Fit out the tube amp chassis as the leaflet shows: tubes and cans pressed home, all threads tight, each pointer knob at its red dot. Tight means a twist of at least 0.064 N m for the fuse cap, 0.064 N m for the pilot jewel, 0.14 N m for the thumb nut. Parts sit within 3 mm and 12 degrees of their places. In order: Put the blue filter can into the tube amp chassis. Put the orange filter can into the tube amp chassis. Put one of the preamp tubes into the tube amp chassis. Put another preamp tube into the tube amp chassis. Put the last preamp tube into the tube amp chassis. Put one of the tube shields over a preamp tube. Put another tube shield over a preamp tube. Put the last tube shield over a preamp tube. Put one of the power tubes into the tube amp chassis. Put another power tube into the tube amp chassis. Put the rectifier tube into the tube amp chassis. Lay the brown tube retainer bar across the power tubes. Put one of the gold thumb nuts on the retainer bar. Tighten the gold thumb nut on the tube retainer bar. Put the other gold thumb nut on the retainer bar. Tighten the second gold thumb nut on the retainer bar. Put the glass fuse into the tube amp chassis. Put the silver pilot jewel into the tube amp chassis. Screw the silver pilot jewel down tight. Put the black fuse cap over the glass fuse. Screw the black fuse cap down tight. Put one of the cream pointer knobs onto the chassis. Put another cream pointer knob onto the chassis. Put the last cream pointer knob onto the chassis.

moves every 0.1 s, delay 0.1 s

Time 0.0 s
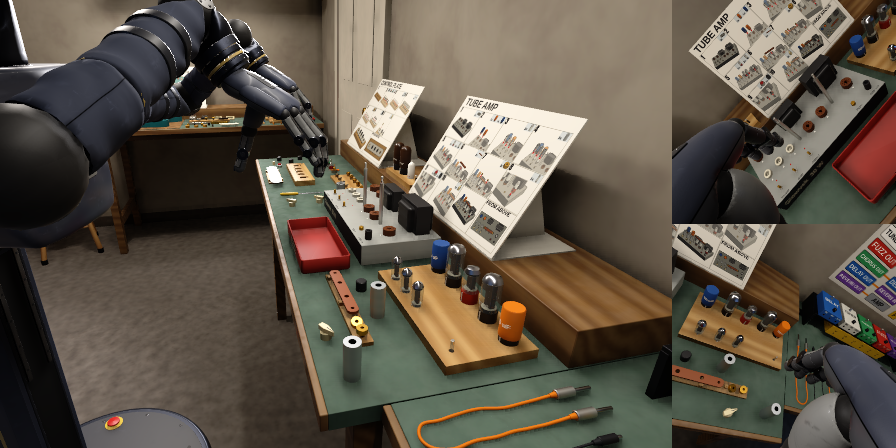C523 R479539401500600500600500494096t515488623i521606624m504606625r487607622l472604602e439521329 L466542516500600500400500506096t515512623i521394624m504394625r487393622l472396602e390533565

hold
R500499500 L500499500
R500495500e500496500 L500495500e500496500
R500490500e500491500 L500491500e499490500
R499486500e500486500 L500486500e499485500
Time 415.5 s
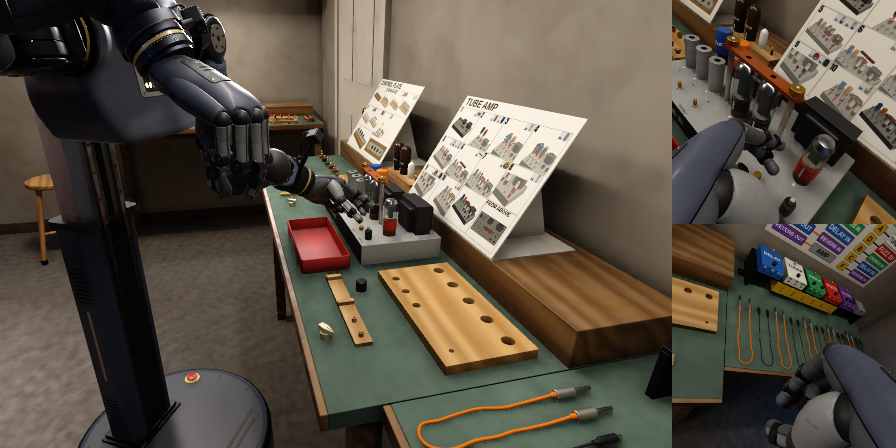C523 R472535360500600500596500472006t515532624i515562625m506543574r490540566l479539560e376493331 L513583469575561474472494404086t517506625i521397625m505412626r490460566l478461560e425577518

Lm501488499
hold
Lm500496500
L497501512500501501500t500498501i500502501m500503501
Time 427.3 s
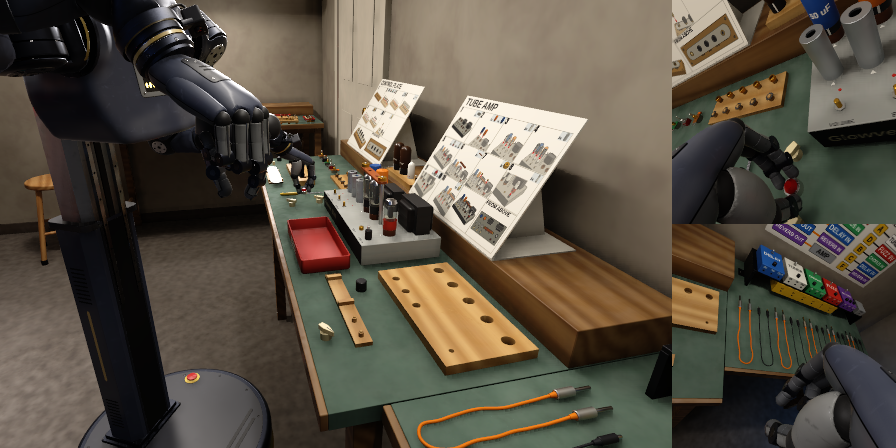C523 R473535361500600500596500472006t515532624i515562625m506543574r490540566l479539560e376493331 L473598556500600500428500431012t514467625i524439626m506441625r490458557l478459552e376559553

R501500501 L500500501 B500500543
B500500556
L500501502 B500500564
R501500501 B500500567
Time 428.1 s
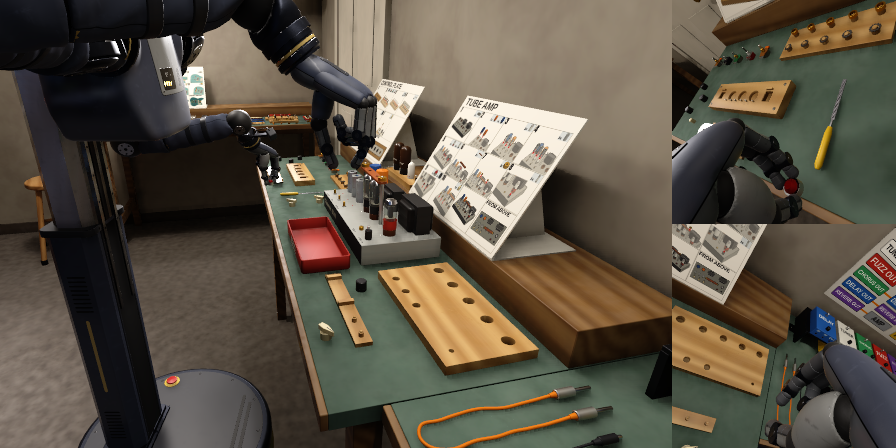C523 R503535394500600500600500503006t515532624i515562625m506543574r490540566l479539560e419493335 L443598579500600500453500412012t514467625i524439626m506441625r490458558l479459552e353559546

R499499499 L501499499r500499499
R498500498 L501499499500501500500
R499500498
L500500500t502492498m500502499
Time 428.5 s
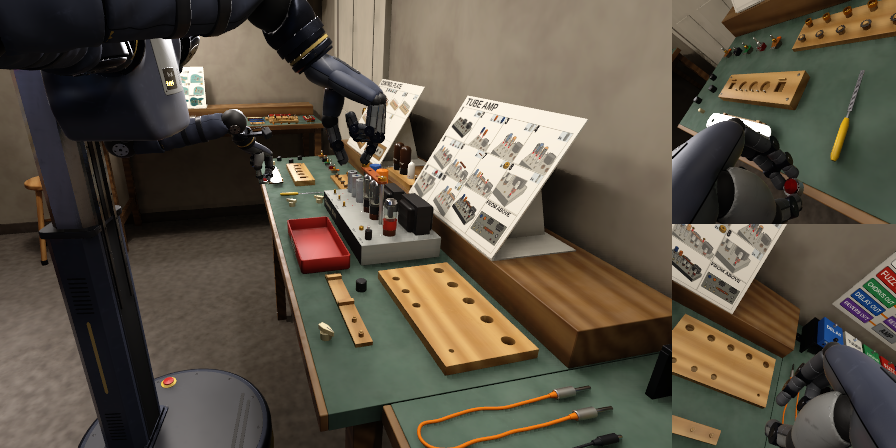C523 R505535397500600500600500506006t515532624i515562625m506543574r490540566l479539560e425493337 L440598581500600500455500410012t515467624i524439626m506442625r490458558l479459552e349560545

Li499506498r500500499l500499500
hold
Ll500499499
hold
Lt501491498
Li499507498r500499499
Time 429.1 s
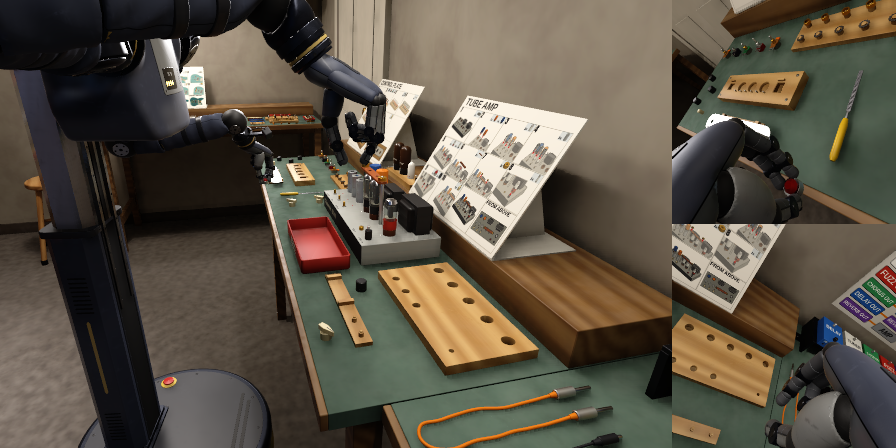C523 R505535397500600500600500506006t515532624i515562625m506543574r490540566l479539560e425493337 L440598581500600500455500411011t515467624i524439625m506442625r490458557l478458551e349560545

Le499498506
Le496490522
Le494482537
Le496477544
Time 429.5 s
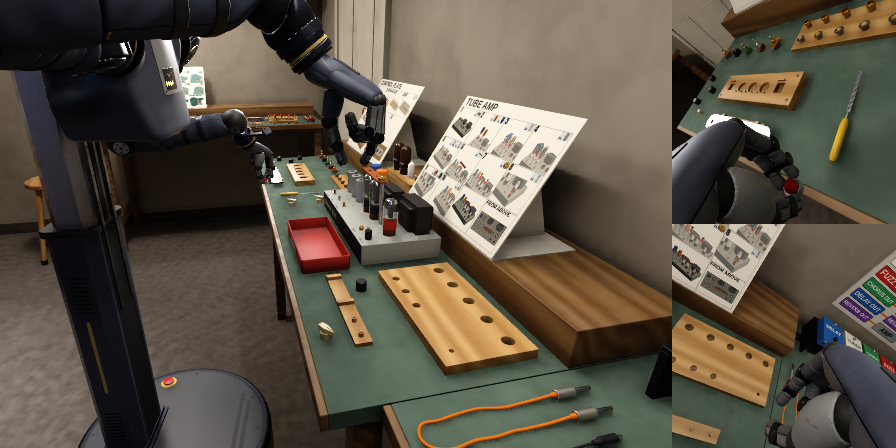C523 R506535397500600500600500506006t515532624i515562625m506543574r490540566l479539560e425493337 L440598581500600500455500411011t514467625i524439625m506442625r490457556l478458551e349558549

Le499476545
Le502475544
Le506474543
Le509473541
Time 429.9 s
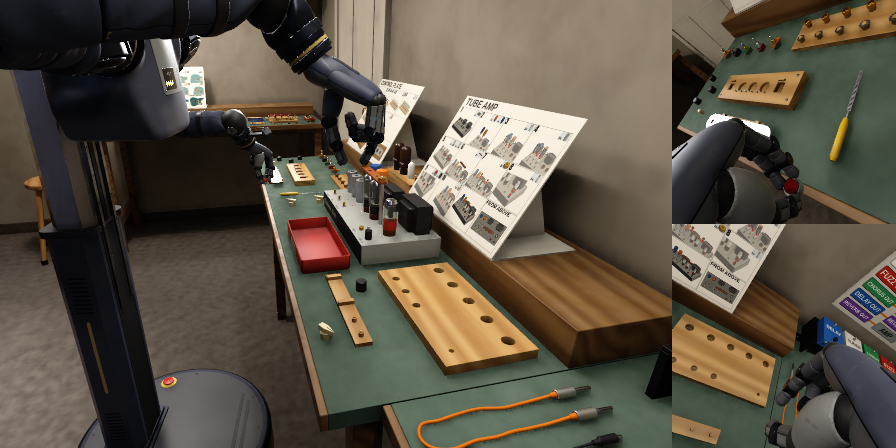C523 R505535397500600500600500506006t515532624i515562625m506543574r490540566l479539560e425493337 L440598581500600500455500411011t514467625i524439625m506442625r490457556l478458551e348548567

Le513472540
Le516471538
Le519470537
Le522471534
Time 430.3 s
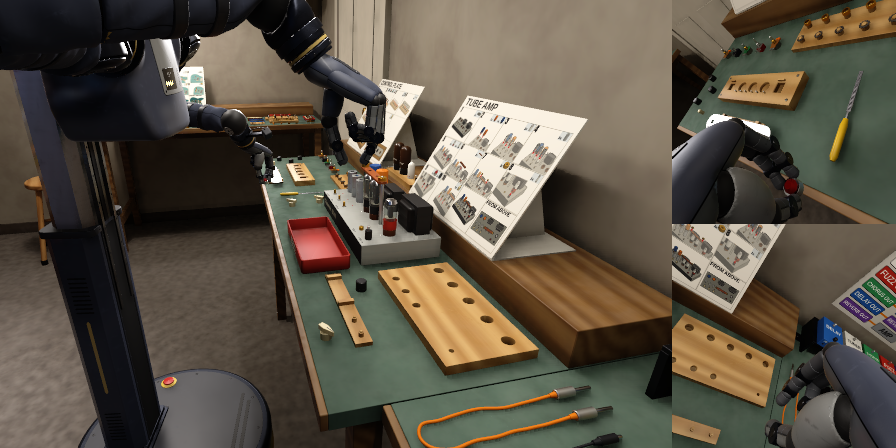C523 R505535397500600500600500506006t515532624i515562625m506543574r490540566l479539560e425493337 L440598581500600500455500411011t514467625i524439625m506442625r490457556l478458551e353536584

Le525470532
Le528470530
Lt503491498e529472526
hold
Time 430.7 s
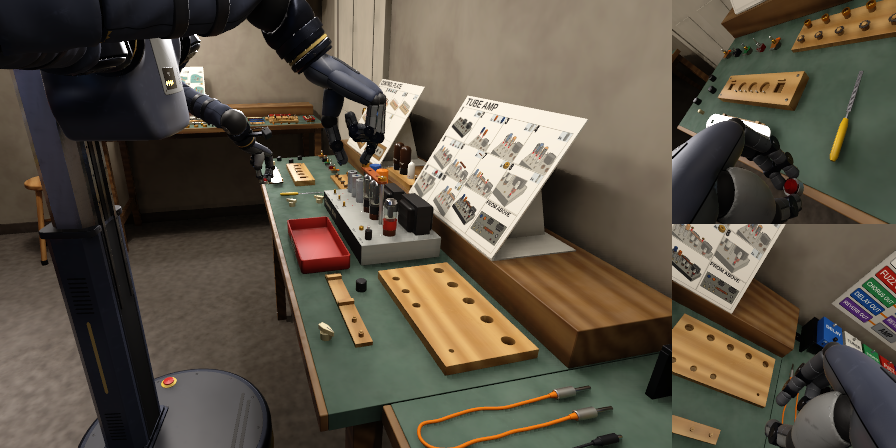C523 R505535397500600500600500506006t515532624i515562625m506543574r490540566l479539560e425493337 L440598581500600500455500411011t514467625i524439625m506442625r490457556l478458551e363523598

Le507494505
hold
hold
hold
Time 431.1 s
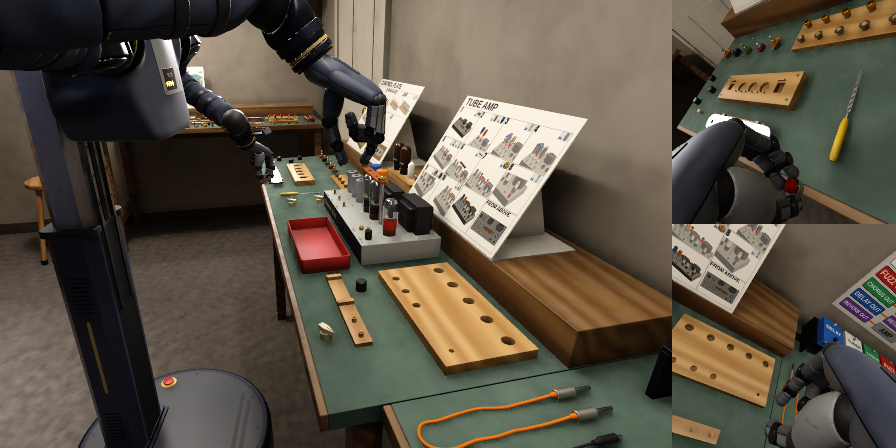C523 R505535397500600500600500506006t515532624i515562625m506543574r490540566l479539560e425493337 L440598581500600500455500411011t515467625i524439626m506442625r490457556l478458551e368519602

Le503497502
Le513489508
Le523481514
Le529478515
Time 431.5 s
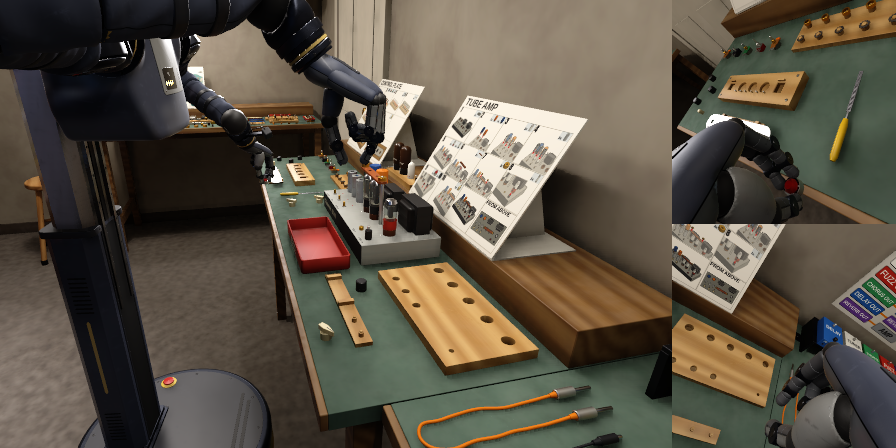C523 R505535397500600500600500506006t515532624i515562625m506543574r490540566l479539560e425493337 L440598581500600500455500411011t515467625i524439626m506442625r490457556l478458551e370517604

Le532478513
Le533478511
Le533479509
Le527484506
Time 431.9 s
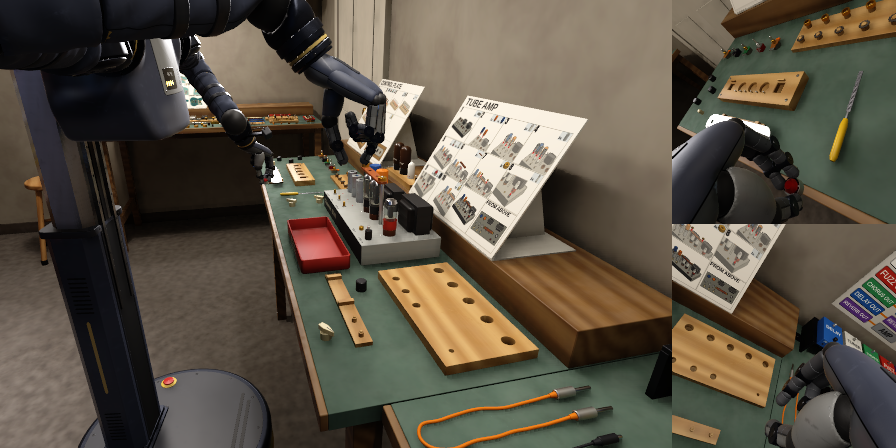C523 R506535397500600500600500506006t515532624i515562625m506543574r490540566l479539560e425493337 L440598581500600500455500411011t515467625i524439626m506442625r490457556l478458551e383507610

hold
hold
hold
L506494495500499500500e495509498
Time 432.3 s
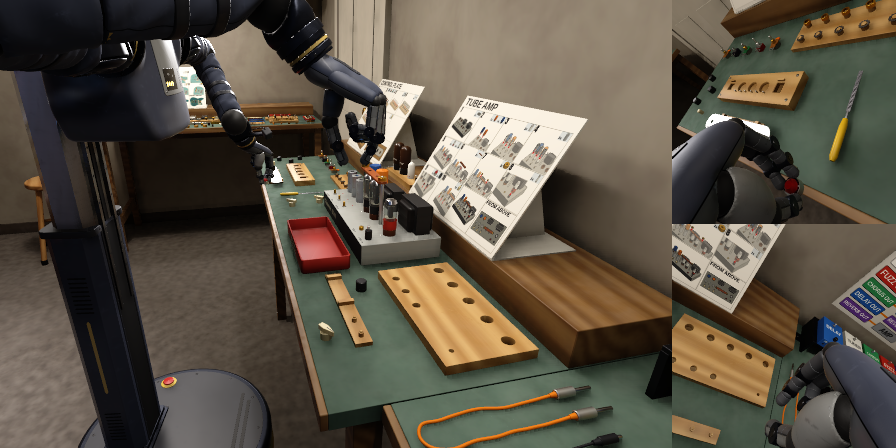C523 R506535397500600500600500506006t515532624i515562625m506543574r490540566l479539560e425493337 L440598581500600500455500411011t515467625i524439626m506442625r490457556l478458551e390503611

L513489490500498500500e487523495
L518490486500497500500e481541490
L520495483500497500500
L524498481500497500500
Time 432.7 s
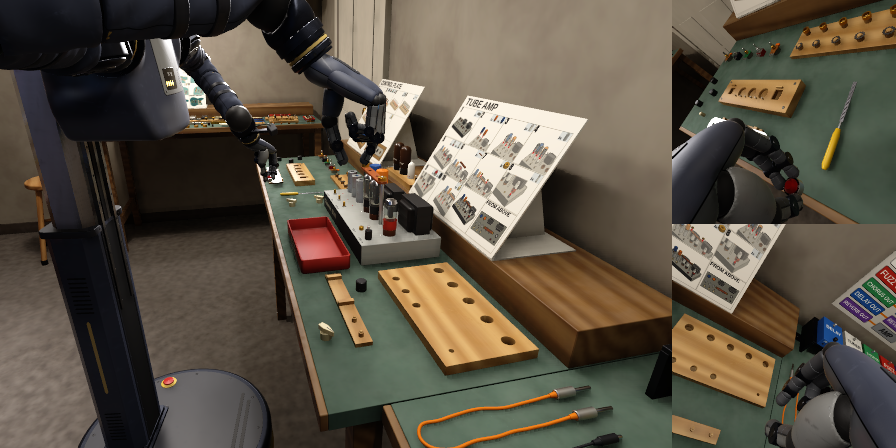C523 R506535397500600500600500506006t515532624i515562625m506543574r490540566l479539560e425493337 L445594577500600500458500409011t515467625i524439626m506442625r490457556l478458551e385513609

L527498479500496500500
L534497474500495500500
L539497470500495500500
L532497475500496499500
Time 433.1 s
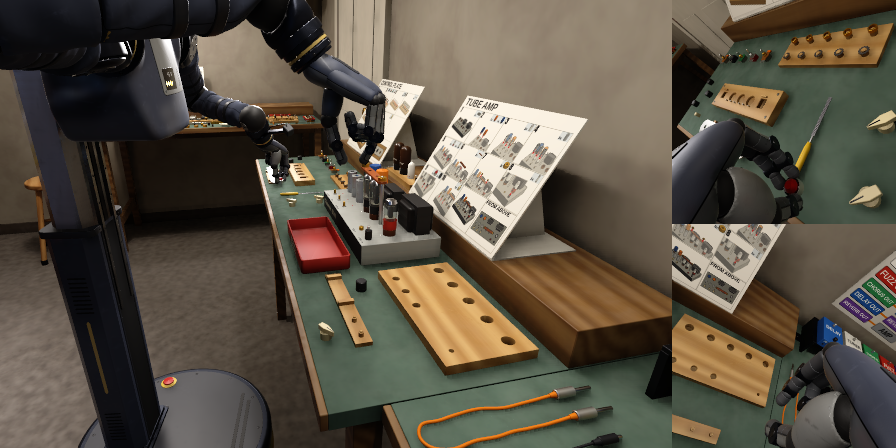C523 R505535397500600500600500506006t515532624i515562625m506543574r490540566l479539560e425493337 L456593568499600500464500407011t515467625i524439626m506442625r490457556l478458551e387540598

L521498483500497499500
L514499487t501491497m500501500e521511490
L514499487499498499500e529498500
L516498485e544481513
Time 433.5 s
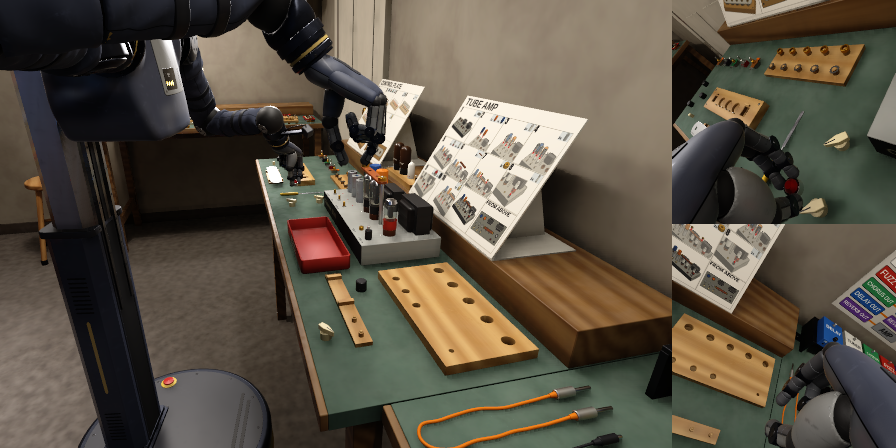C523 R506535397500600500600500506006t515532624i515562625m506543574r490540566l479539560e425493337 L467593559500600500468500405011t515466625i524439626m506442625r490457556l478458551e399553589

L516498486500498500500e555466519
L517498486500497501500e558463514
L518498484499496501500e555468504
L519497481499496500500e551475495
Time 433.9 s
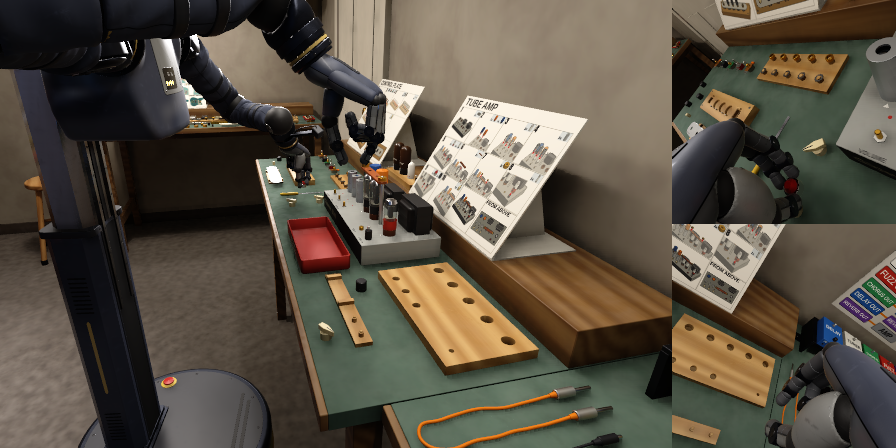C523 R506535397500600500600500506006t515532624i515562625m506543574r490540566l479539560e425493337 L474592553500600500471500404011t515466624i524439626m506441626r490457556l478458551e420542594

L521496476500496500500e551479486
L528496467500495500500e557481475
L533496459499494500500e559482464
L533496454499493500500e554485457
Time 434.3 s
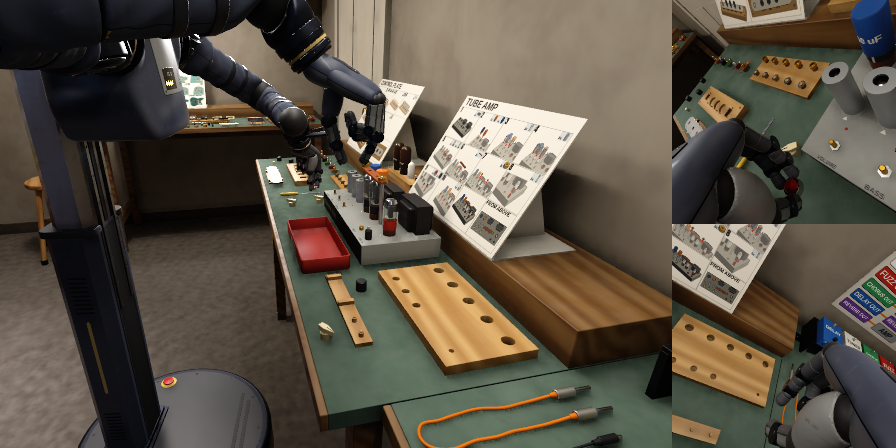C523 R505535397500600500600500506006t515532624i515562625m506543574r490540566l479539560e425493337 L484591542500600500477500403011t514466624i524439626m506441626r490457556l478458551e443533588

L530496452500493501500e547488453
L527495451500494500500e540490451
L524495451500494500500e534491450
L522495449499493500500e530489447
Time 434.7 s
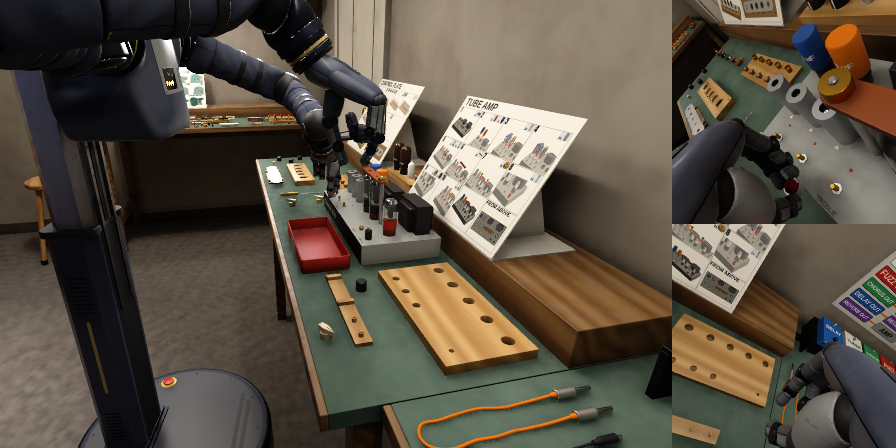C523 R506535397500600500600500506006t515532624i515562625m506543574r490540566l479539560e425493337 L497589522500600500487500401011t514466624i524439626m506441626r490457556l478458551e464527569

L520495447499493500500e527484444
L520495447500494500500e520487443
L519496448500494500500e513495441
L518496448499494500500e507499441
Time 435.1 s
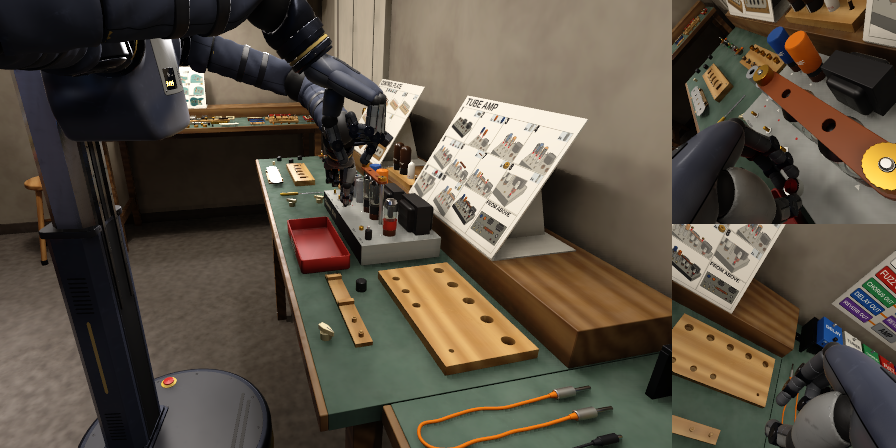C523 R506535397500600500600500506006t515532624i515562625m506543574r490540566l479539560e425493337 L506587500500600500497500400011t514466624i524439626m506441626r490457556l478458551e476522545

L516499455499494499500e501502447
L511507471e496509464
L505513486500498499500e495509480
hold
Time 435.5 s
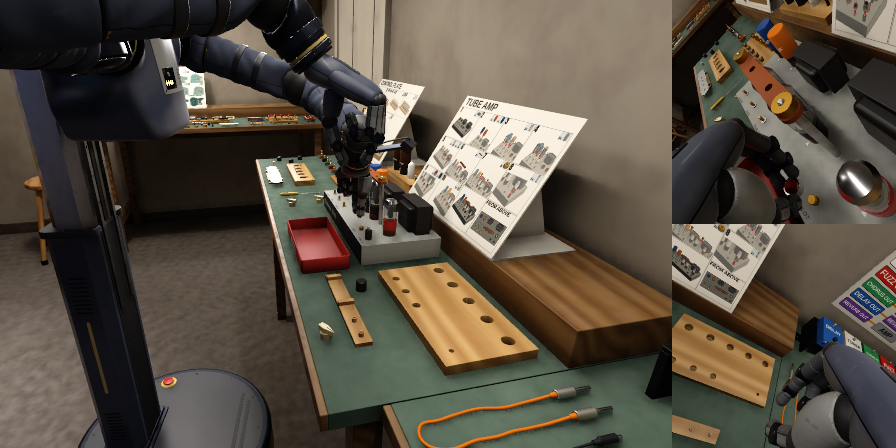C523 R506535397500600500600500506006t515532624i515562625m506543574r490540566l479539560e425493337 L513588481500600500505500400011t514466624i524439626m506441626r490457556l478458551e477523523

L501502500
hold
hold
L499505500
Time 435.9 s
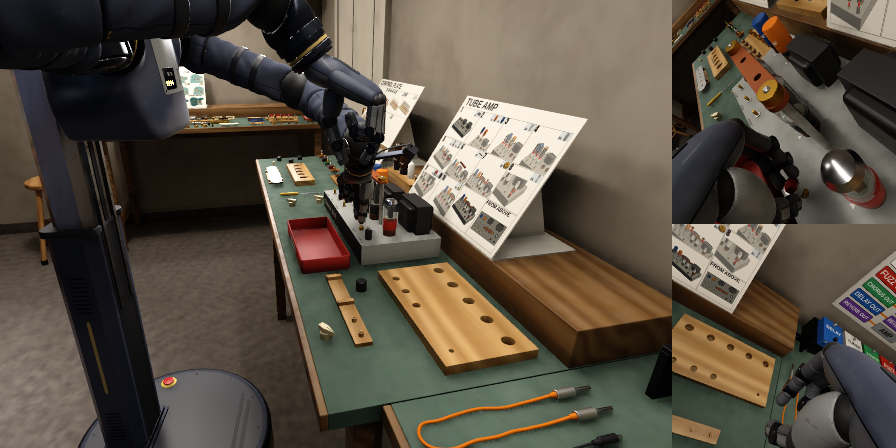C523 R506535397500600500600500506006t515532624i515562625m506543574r490540566l479539560e425493337 L514590480500600500506500400011t514466624i524439626m506441626r490457556l478458551e476524521

L499509500t503492498m500502499
L499509501
L499506501
L499506501
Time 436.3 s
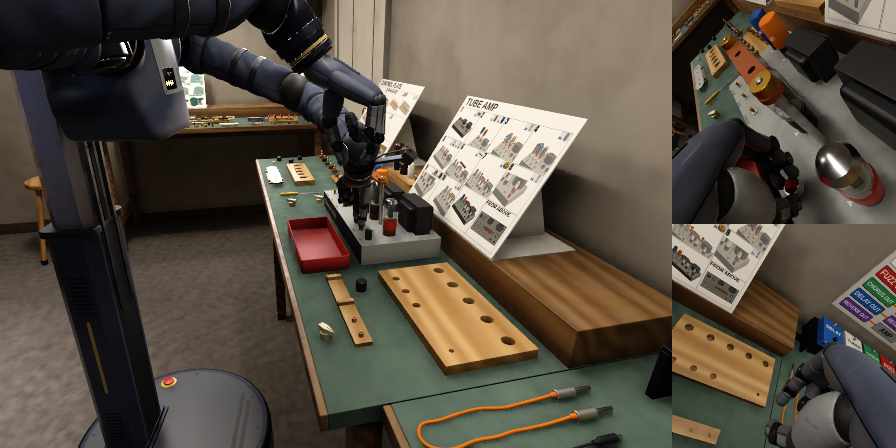C523 R506535397500600500600500506006t515532624i515562625m506543574r490540566l479539560e425493337 L513593480500600500506500400011t515466625i524439626m506441625r490457556l478458551e476525521

L500506500
L500504500
hold
hold
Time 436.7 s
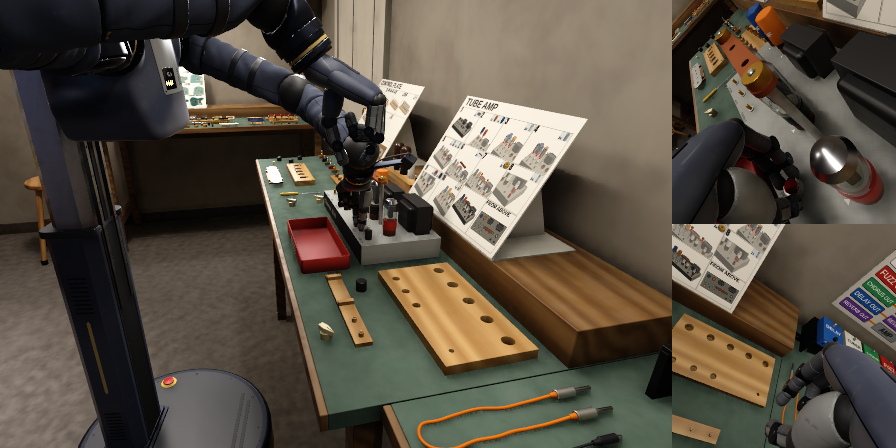C523 R505535397500600500600500506006t515532624i515562625m506543574r490540566l479539560e425493337 L513595480500600500506500400011t515467625i524439625m506442625r490457556l478458551e475526520

L500502501500520500500
L500502501500539500500
L500501501500547500500
L500501500500544501500t501493498i499505498
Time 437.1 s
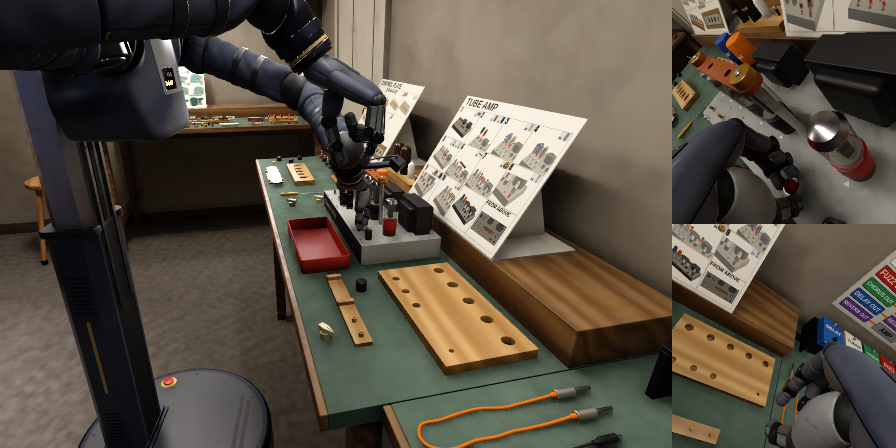C523 R505535397500600500600500506006t515532624i515562625m506543574r490540566l479539560e425493337 L513595480501600500471500404011t515467625i524439625m506442625r490457556l478458551e476525525

L500502500500528501500t500498500i500502500m500501500
L500502499500511500500t500501500i500499500m500499500
L500501499t500502500i500498500m500497500
Lt500503500i500497500m500496500
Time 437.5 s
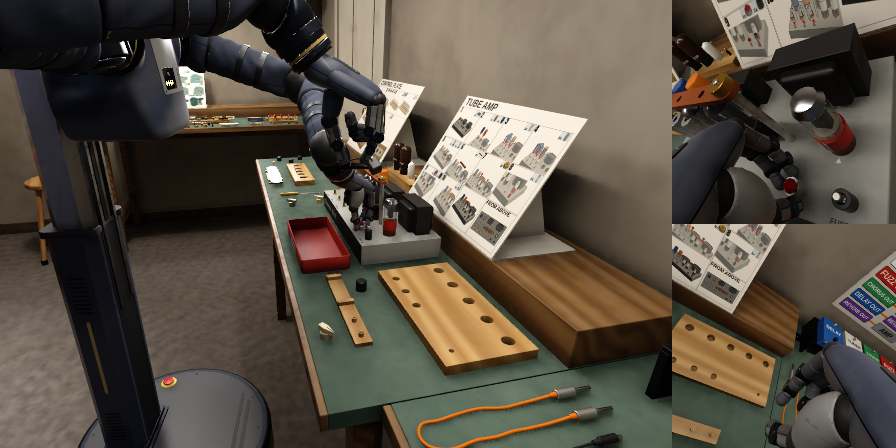C523 R505535397500600500600500506006t515532624i515562625m506543574r490540566l479539560e425493337 L513595481500600500441500419013t515468625i524438626m506442625r490457556l478458551e477522533

Lt500505500i500496500m500495500
Lt500507500i500493500m500490500r500502503l501502502
Li499496499m500492500r500501503l500501503
Li499498500m500495501r500502506l500502506
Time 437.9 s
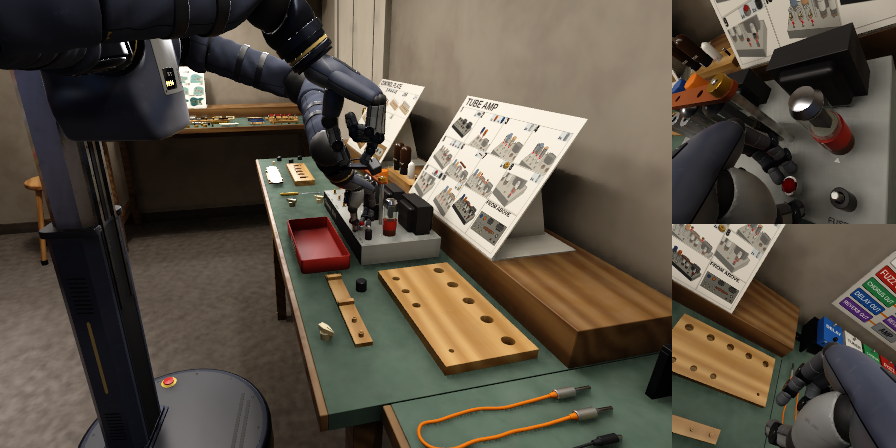C523 R506535397500600500600500506006t515532624i515562625m506543574r490540566l479539560e425493337 L513595480500600500441500420026t515474625i524432626m506433625r490458557l479459552e477522533

Lm500499500r500501503
L500500500l500500503
Lr500500502l500500502
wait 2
L500500500505483498500r500500502l501500501
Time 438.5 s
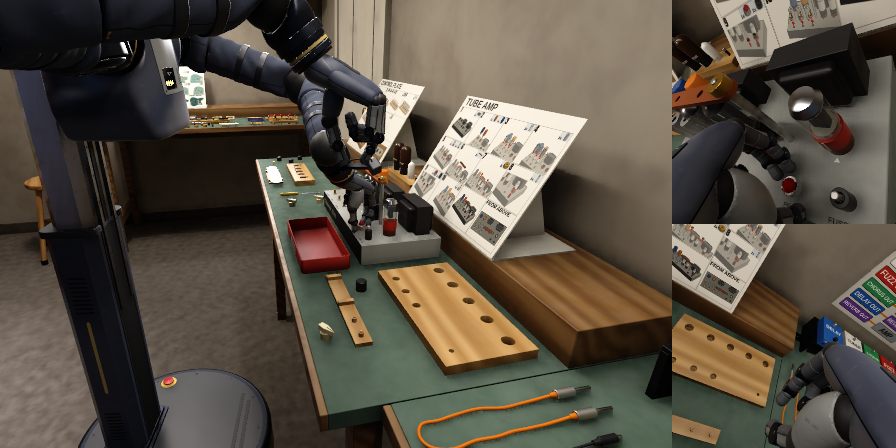C523 R506535397500600500600500506006t515532624i515562625m506543574r490540566l479539560e425493337 L513595480500600500441500420030t515476625i523431626m506431625r490459563l478460558e477522533

L500500500509467495500e492519462
L500500499508460497500r500500502
L500500500504459499500l500501501
L500501501501459500500t501500500r500501501e494502466
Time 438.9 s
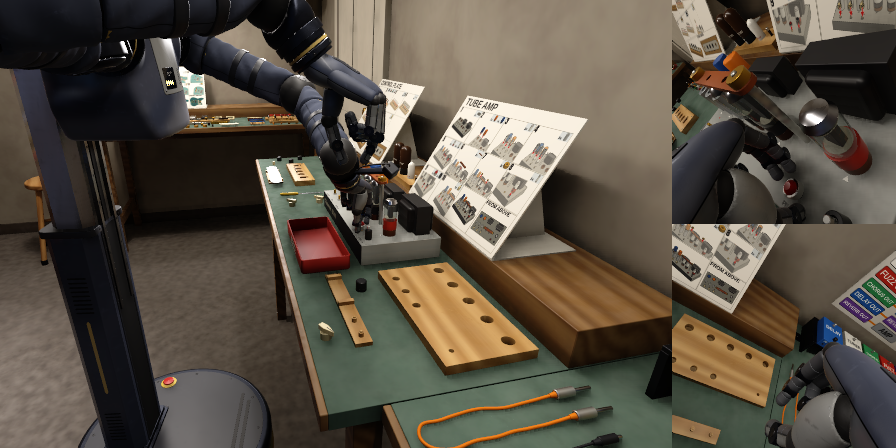C523 R505535397500600500600500506006t515532624i515562625m506543574r490540566l479539560e425493337 L513595481502600509475509404029t514475625i523431626m506431625r490459565l479460559e475528522

L500501501500462500500t501495500i500505500m500504501e496494469
L501501501500476500500t501494500i500506500
L501500500500491500500i500506500m500505500
Lt501495500i500506500m500506500
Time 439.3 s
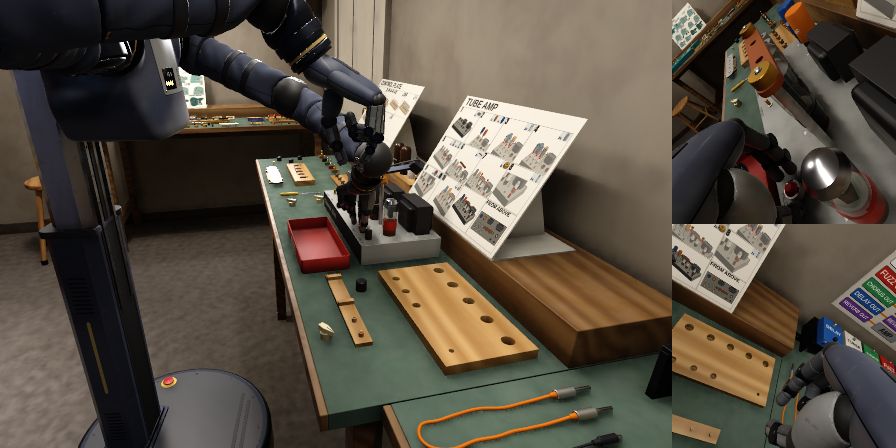C523 R505535397500600500600500506006t515532624i515562625m506543574r490540566l479539560e425493337 L513595481497599510525510404023t514472625i523435626m506433626r490460566l478461560e473527509

Lt501500500i500506500m500506500
Li500506500m500506500
Li500505499m500506499
Li500501499m500506499
